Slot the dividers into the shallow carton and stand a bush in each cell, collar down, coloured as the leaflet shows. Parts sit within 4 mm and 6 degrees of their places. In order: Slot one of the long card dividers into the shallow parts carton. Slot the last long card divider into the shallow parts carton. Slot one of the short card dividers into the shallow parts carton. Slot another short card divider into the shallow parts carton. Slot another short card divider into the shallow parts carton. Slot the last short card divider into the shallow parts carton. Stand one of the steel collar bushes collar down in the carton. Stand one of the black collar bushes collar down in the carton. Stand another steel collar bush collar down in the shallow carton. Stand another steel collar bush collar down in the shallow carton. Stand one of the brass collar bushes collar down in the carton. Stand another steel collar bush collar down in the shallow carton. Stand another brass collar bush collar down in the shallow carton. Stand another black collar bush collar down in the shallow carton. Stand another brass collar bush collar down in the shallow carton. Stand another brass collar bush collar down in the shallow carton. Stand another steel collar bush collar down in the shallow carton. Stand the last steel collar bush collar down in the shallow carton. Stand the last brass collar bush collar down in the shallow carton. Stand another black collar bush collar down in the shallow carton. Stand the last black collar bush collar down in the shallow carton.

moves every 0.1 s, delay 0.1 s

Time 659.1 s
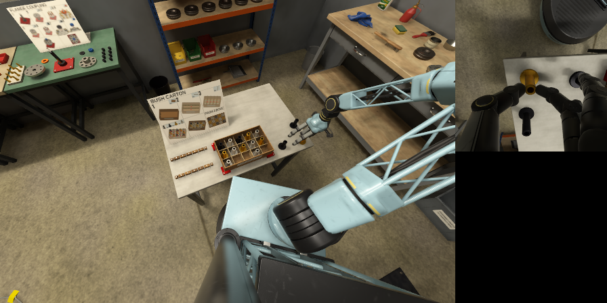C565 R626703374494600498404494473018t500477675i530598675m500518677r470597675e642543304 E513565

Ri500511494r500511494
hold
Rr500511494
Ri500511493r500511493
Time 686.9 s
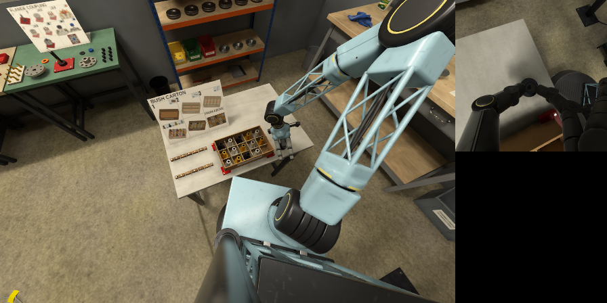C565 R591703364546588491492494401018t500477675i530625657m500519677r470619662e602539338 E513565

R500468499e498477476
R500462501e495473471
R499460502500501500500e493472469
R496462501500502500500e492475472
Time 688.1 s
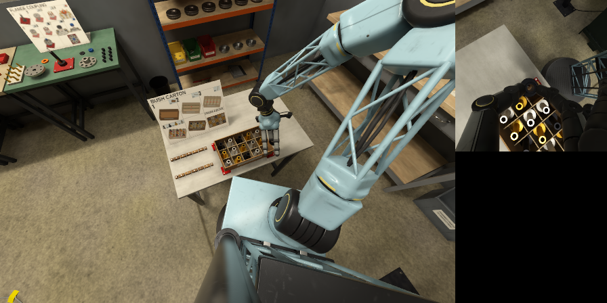C565 R564677358543588480466496406018t500478675i530625657m500518677r470619662e587523326 E513565

R482522495499507501500e499520525
R493531497e503524527
R500527498
R500518499500500500500
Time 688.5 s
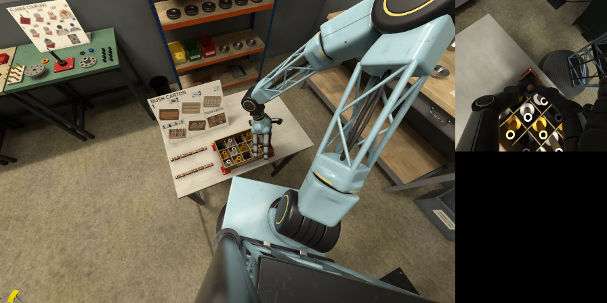C565 R559688356541588476460494409018t500478675i530625657m500518677r470619662e586532337 E513565

R500508499
R501503499
R501500500
hold
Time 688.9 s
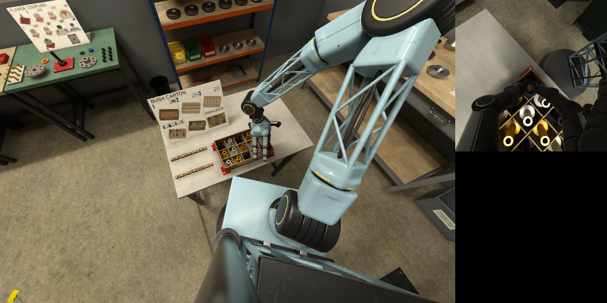C565 R559691356541588477460495409018t500478675i530625657m500518677r470619662e586533339 E513565

hold
R502500498
R503501496
R503503497
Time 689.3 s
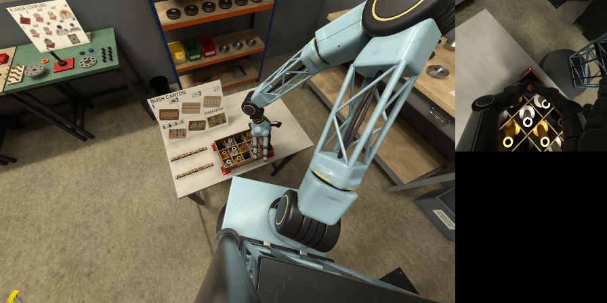C565 R560691355541588477460495409018t500478675i530625657m500518677r470619662e587533339 E513565

R502505499
R501507500
R500509499
R500511499
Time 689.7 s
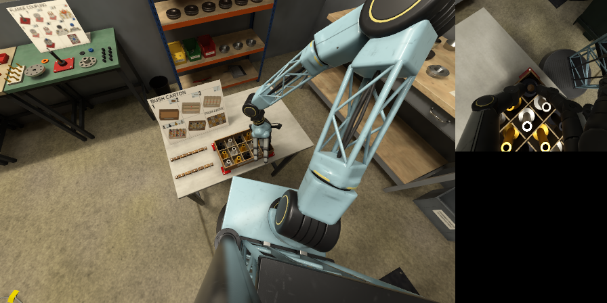C565 R561694355541588477460495409018t500478675i530625657m500518677r470619662e587535341 E513565

R500512500
R500510501
R500508501
R500505500
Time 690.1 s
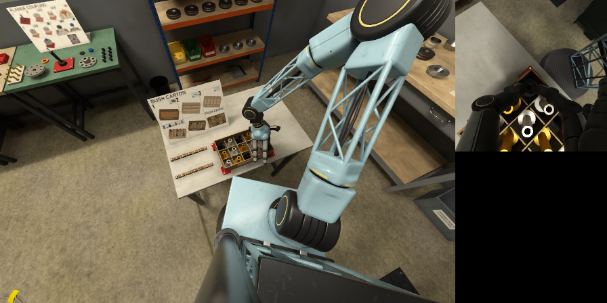C565 R561699355541588476460495409018t500478675i530625657m500518677r470619662e586539344 E513565

R500503500
hold
hold
hold
R499502500
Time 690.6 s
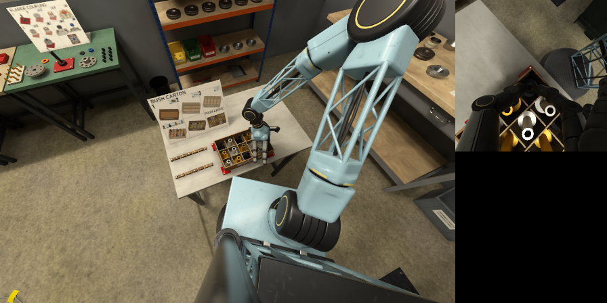C565 R561700355541588477460495409018t500478675i530625657m500518677r470619662e586540345 E513565

R499505500
R498505500
R498504500
R499503500
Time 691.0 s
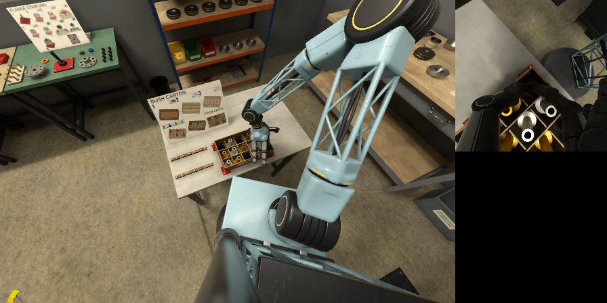C565 R560702355541588477460495409018t500478675i530625657m500518677r470619662e585542347 E513565

hold
hold
hold
hold
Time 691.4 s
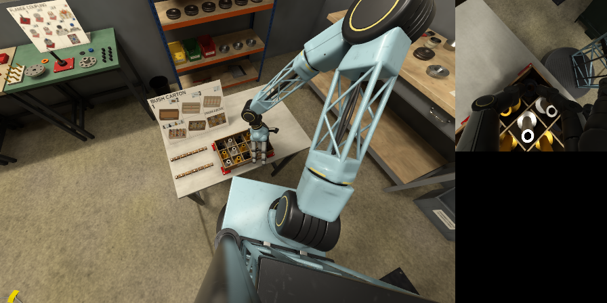C565 R560703355541588477460495409018t500478675i530625656m500519677r470618663e585542347 E513565

R500500500t500508497i500501499m500488496r500503497
Rt500503499m500496499r500501499
R501500500t500499500i500499500m500501500r500501500
Ri500499501
Rt500499500
Rt500499500m500501500r500500501
Rt500499500r500501500
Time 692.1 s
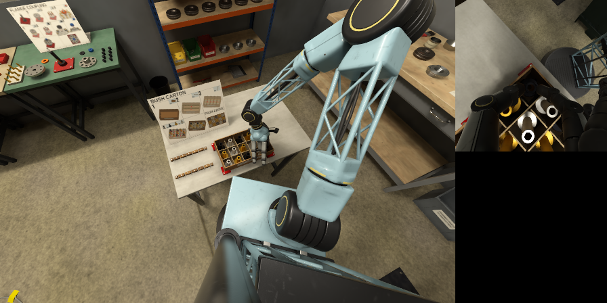C565 R560703355541588477460494409021t500476676i530625657m500520678r470619662e585542347 E513565

Rt500499500
hold
hold
Rm500502500
Rm500502499
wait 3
R499498500t500498500m500503501
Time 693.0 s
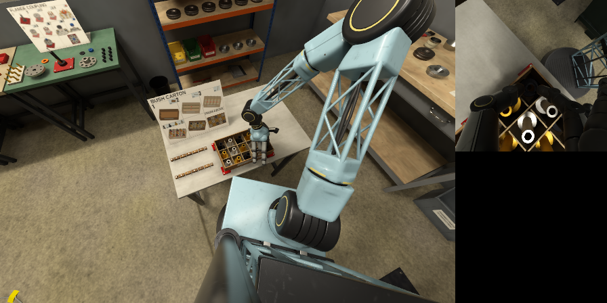C565 R560703355541588476460494409023t500475676i530624657m500521676r470617664e586542347 E513565

R498496501m500504501
R497493501r500503498
R497489502r500505496
R497483502m500501501r500506495
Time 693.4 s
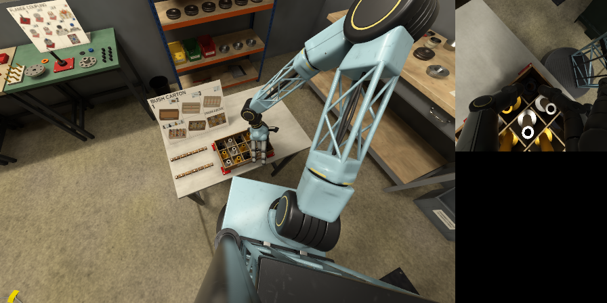C565 R559700356541588477460495409028t500473676i530624657m500524677r470619662e585540345 E513565

R498476501t500499500r500505496e504485484
R498471501r500503497
R499470501r500502498
R499481501
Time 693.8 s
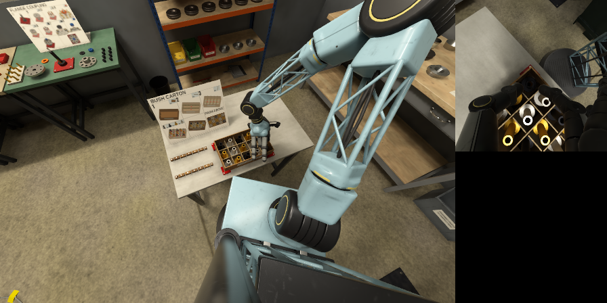C565 R558688357541588477460495409030t500472676i530624657m500525678r470622660e586532337 E513565

R500493500r500504496
hold
hold
R499495499t500498500m500502500r500504496
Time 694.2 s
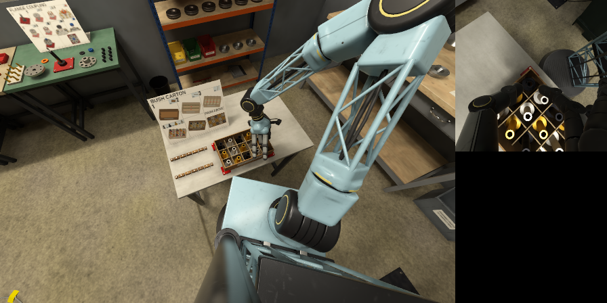C565 R558686357541588477460495409030t500472676i530624657m500525678r470622660e586531336 E513565

R499489500t500495500m500506500r500503497
R499484501500499500500t500491500m500509500
R499481501t500489500m500511500
R497480501500499500500t500488500m500511500
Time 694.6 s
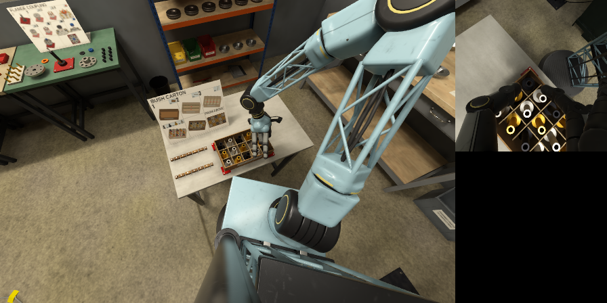C565 R558680357541588477460495408045t500465676i530624657m500533678r470621660e585527331 E513565

R494480501500498500500t500488500m500512500r500503497
R493481502500498500500t500488500m500512500
R493481502500498500500t500487500m500512500
R491482502500498500500t500487500m500512500r500503497
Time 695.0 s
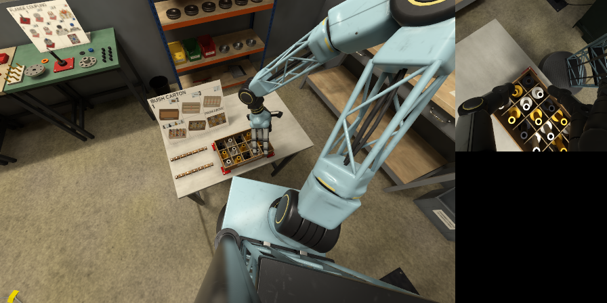C565 R555672357542588479463495407072t500452676i530624657m500547678r470620661e583521325 E513565

R489483502499498500500t500487500m500512500
R487484503499498500500t500487500m500512500r500503497
R486485503500498500500t500487500m500512500r500503497
R485485502500497500500t500487500m500512500r500503497
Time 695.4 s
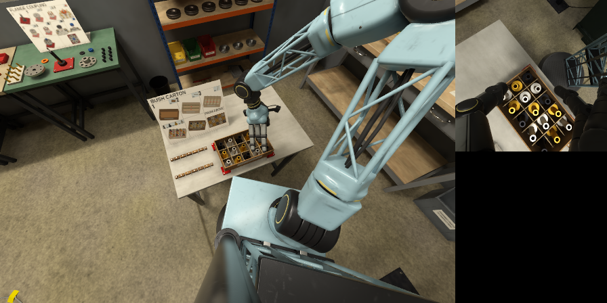C565 R550664359542588480466495406100t500438676i530624657m500561678r470618663e581519322 E513565

R484486502500497500500t500487500m500512500r500503497e495497498
R484487503500497500500t500487500m500512500e495498499
R484488502500497499500t500488500m500511500e494499499
R482489502500497500500t500489500m500511499e492499500
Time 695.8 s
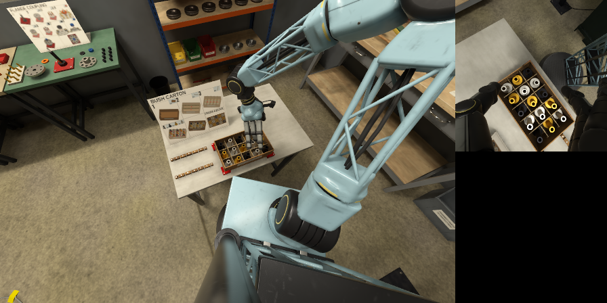C565 R543659360544588482471495404129t500423676i530624657m500576679r470616665e578517321 E513565

R483491503500497500500t500489500m500511499r500506495e493500501
R487494503500497500500t500489500m500512500e494500502
R492497501500497500500t500493501
R496498500500498500500t500496500m500504500r500505496
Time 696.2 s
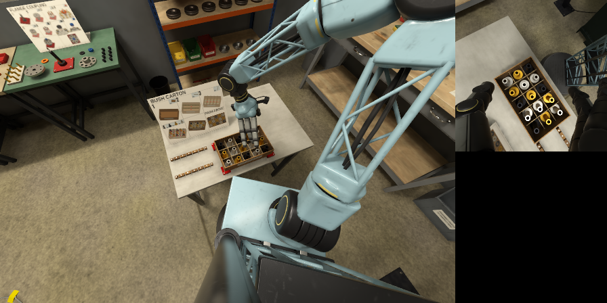C565 R537656361544588484475495403152t500410676i530624657m500591678r470618663e576517321 E513565

R498500500t500497499r500505496
Rt500498499r500505496
R500500500r500504496
hold
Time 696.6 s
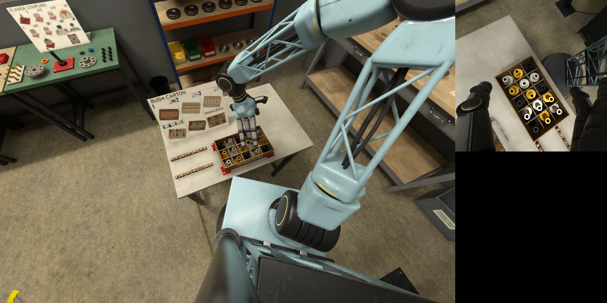C565 R536656361544588484476495403152t500408676i530624657m500591678r470623659e575517321 E513565

hold
hold
hold
hold
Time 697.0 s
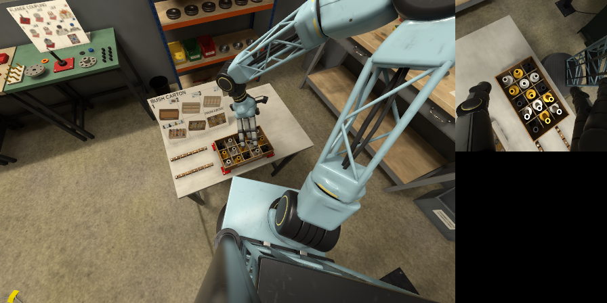C565 R536656361544588484476495403152t500407676i530624657m500591678r470624657e575517321 E513565

hold
hold
hold
hold
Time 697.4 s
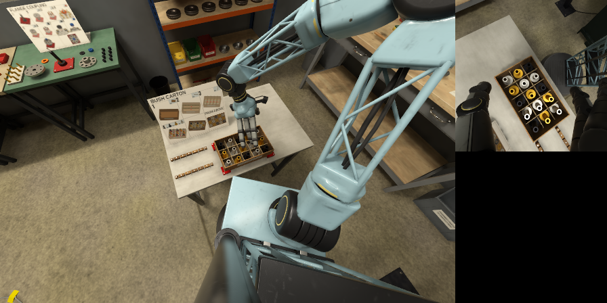C565 R536656361544588484476495403152t500407676i530624657m500591678r470624657e575517321 E513565

done
